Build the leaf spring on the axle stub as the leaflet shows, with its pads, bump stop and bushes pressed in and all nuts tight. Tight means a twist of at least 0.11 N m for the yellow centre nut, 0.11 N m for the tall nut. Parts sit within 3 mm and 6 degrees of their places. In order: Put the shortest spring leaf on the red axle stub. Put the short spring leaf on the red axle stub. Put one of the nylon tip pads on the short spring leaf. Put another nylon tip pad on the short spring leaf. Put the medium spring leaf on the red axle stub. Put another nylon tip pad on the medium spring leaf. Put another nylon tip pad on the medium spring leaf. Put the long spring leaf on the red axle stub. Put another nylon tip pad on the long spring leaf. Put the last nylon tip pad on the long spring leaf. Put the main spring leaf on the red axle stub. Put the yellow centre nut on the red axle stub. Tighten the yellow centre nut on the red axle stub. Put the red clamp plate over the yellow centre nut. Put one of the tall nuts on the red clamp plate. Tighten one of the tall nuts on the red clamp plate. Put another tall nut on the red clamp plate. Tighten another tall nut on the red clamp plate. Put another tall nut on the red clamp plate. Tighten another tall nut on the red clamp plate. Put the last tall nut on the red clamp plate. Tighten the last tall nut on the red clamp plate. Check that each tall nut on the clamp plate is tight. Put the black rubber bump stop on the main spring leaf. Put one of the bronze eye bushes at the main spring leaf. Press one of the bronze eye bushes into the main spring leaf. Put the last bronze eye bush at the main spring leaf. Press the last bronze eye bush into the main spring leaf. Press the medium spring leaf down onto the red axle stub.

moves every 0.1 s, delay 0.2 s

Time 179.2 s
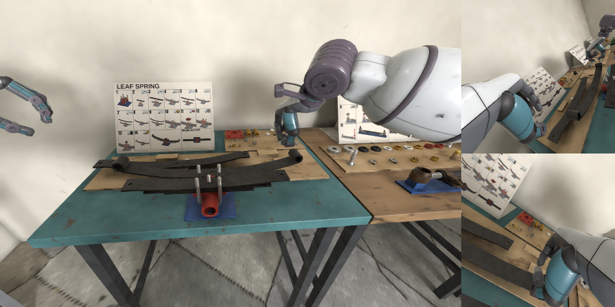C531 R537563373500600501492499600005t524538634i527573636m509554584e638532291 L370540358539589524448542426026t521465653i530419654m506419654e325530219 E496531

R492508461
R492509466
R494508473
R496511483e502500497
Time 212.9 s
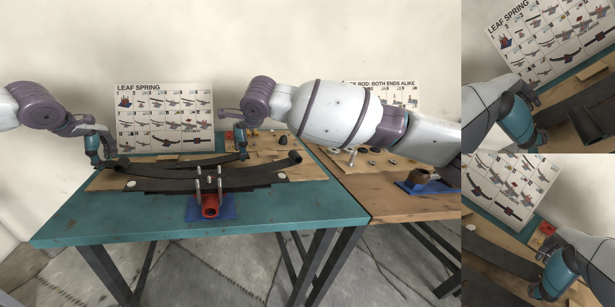C531 R506582393500600500488500599053t522521653i530595654m506596654e611540313 L387583379500600500512500401054t521479653i530405654m506405654e336516251 E496531

R500505499
hold
R500500500 L500500500
hold
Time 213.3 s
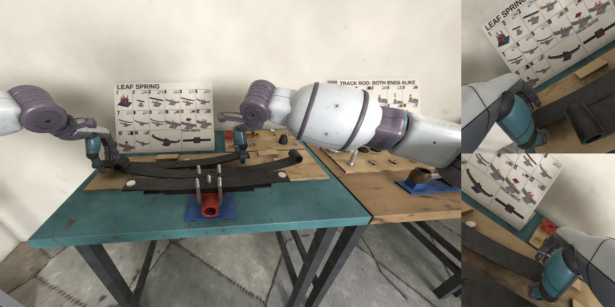C531 R505584393500600500488500599053t522521653i530595654m506596654e611540313 L388584379500600500511500401054t521479653i530405654m506405654e336517251 E496531

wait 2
Rt500503500i500497500m500497500 Lt500496500i500503500m500503500
Rt500505500i500495500m500496500 Lt500494500i500504500m500505500
Rm500496500
Rt500504500i500496500m500496500 Lt500501500i500504500m500504500
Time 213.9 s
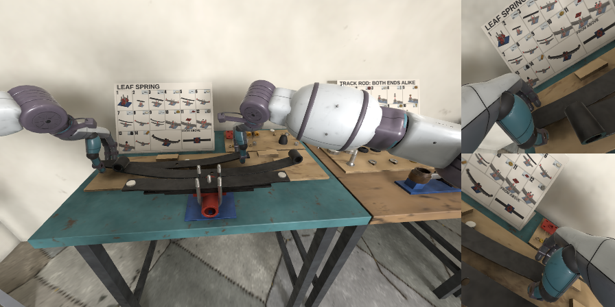C531 R505585393500600500488500599051t522522653i530593654m506594654e611540313 L388584379500600500511500401050t521477653i530406654m506406654e336517251 E496531

Rt500498500i500496500m500496500 Lm500504500
Ri500496500m500496500 Li500503500m500504500
Ri500496500m500496500 Li500503500m500504500
Ri500501500m500496500 Li500503500m500504500
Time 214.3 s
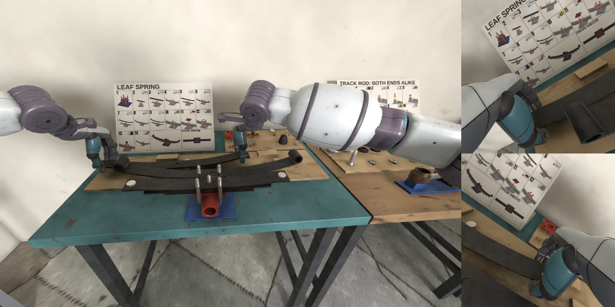C531 R505584393500600500488500599044t522524653i530588654m506589654e611540313 L388584379500600500512500401045t521477653i530411654m506412654e336517251 E496531

Rm500496500 Li500503500m500499500
Rt500507499i500496499m500499499 Li500503500m500499500
Rt501519497i500488497m500496498 Lt500495500i500501500m500502500
Rt502529493i500481495m500492497 Lt501483497i500508498m500507498
Rt503529493i500481495m500490497 Lt502472494i500515496m500510497
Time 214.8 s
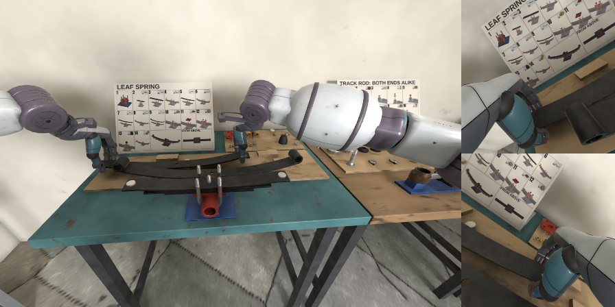C531 R505585393500600500488500599042t521524653i530586654m506587654e611540313 L388584379500600500511500401044t521477653i530414654m506413654e336517251 E496531

Rt503529493i499480495m500489497 Lt503470493i500518495m501511496
Lt503470493i500519495m501512497
hold
Li499519495m500512496
R500499500 L500499500
R500498501 L500498500
R500496501 L500496500
R501493500 L500493500
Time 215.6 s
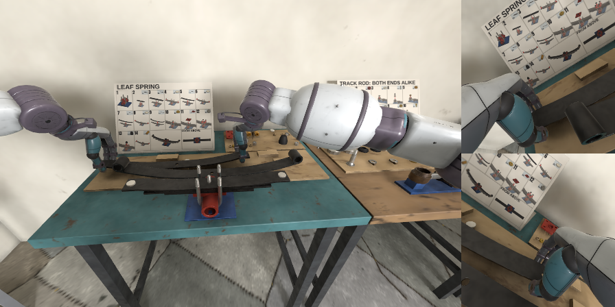C531 R505584393500600500488500599039t521526653i529585654m505585654e611540313 L388584379500600500511500401039t521474653i530415654m506415655e336517251 E496531

R501490499 L500490500
R500488499 L501488499
R500489499 L500489499
R500490499 L500490499
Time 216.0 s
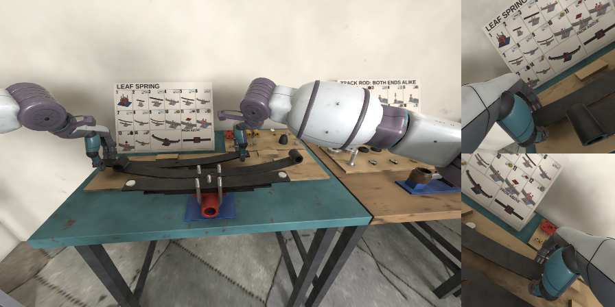C531 R506583393500600500488500599039t521526653i529585654m505585654e611540313 L388583379500600500511500401039t521474653i530415654m506415654e336516251 E496531

R500492499 L500492500
hold
hold
L500496499
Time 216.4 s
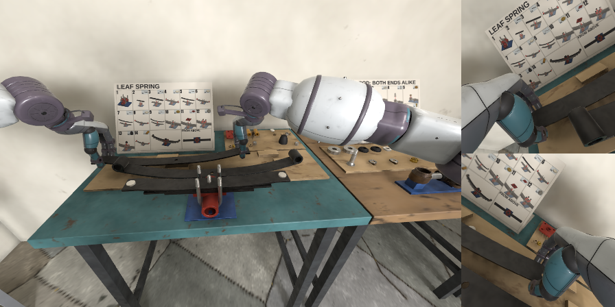C531 R505580393500600500488500599039t521526653i529585654m505585654e611539313 L388580379500600500511500401039t521474653i530415654m506415654e336515251 E496531

Rt502530492
R500495499 L500494499
R500492499 L500492499
R500486499 L500487499
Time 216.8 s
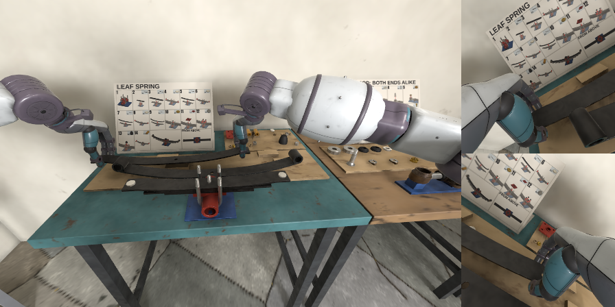C531 R505580393500600500488500599039t521526653i529585654m505585654e611538313 L388579379500600500511500401039t521474653i530415654m506415654e336515251 E496531

R501481498e499489500 L501482499
R501474498 L502476498e500497499
R502469498 L503471498
R504470495500501500500 L504470496
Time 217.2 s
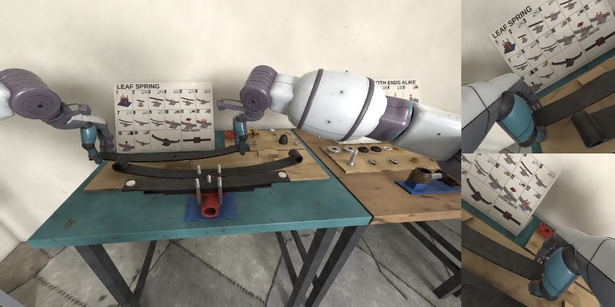C531 R505576393500600500488500599039t521526653i529585654m505585654e611537313 L388575379500600500511500401039t521474653i530415654m506415654e337514250 E496531

R508474490 L507472493
R513479485 L512477487
R517483480e518492488 L516482481500501500500
R519486476 L518485478
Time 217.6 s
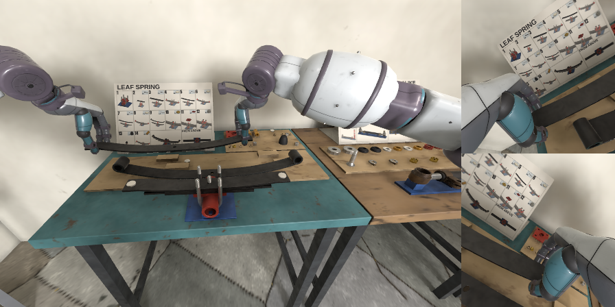C531 R508564390500600500489500599039t521526653i529585654m505586654e613531311 L390564377500600500511500401039t521474653i530415654m506415654e337511249 E496531

R519487475500501500500 L519487477
R519488475 L519487477
R520488475e521493483 L520488477
R521490473499501500500 L521490476500501500500e498499494
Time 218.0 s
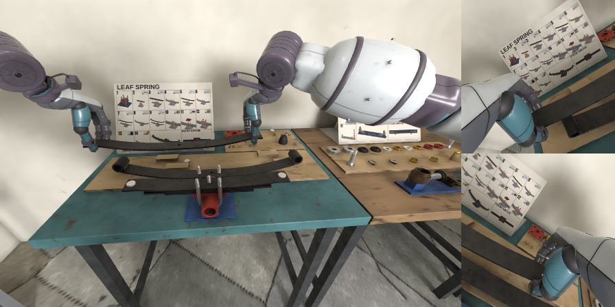C531 R514559382500600501490499599039t521526653i529585654m505586654e620530307 L397559369500600501510501401039t521474653i530415654m506415654e336510246 E496531

R521493472 L521493475
R521497472 L521497474499501500500
R522497474 L522495476
R523498473499501499500 L523496476
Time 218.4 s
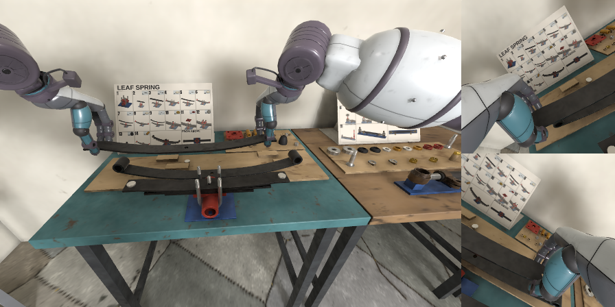C531 R523557371500600501491499600039t521526653i529585654m505586654e629529299 L405556360500600501509501400039t521474653i530415654m506415654e334510243 E496531

R522498472e521499478 L522497476
R521497473 L520498476e499500498
R519497475 L519498477499501500500
R517500479499501500500 L516502481
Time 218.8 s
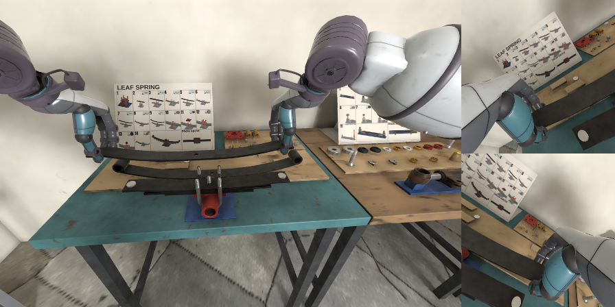C531 R532557360500600500492500600039t521526653i529585654m505586654e638530290 L414556350500600501509501400039t521474653i530415654m506415654e334508241 E496531

R513503484e514500483 L512504486t502470492
R508506489 L508507490
R504506494 L504506494
R501503497 L502504498
